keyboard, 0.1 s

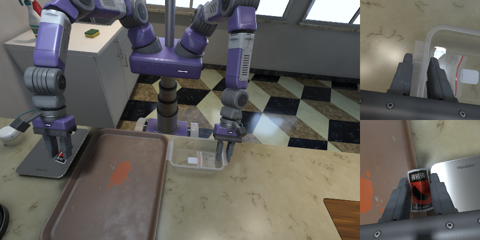R -342 482 296, -4 91 -40, -100 0 9, 33. L 199 551 345, -6 85 -52, -100 -1 9, 25. Camera 603, 5 72 69, 100 -7 0

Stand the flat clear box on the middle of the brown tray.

L> x25
